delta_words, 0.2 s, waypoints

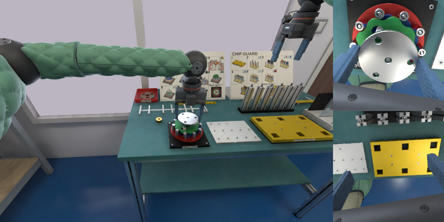R 493 126 595, 0 100 0, 97 0 23, 110. L 88 327 463, 0 100 -1, 100 0 -7, 82. Base. Camera 424, 0 54 84, 100 0 0

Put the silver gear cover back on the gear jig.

R right 0 L down 5 close 11 B500500500
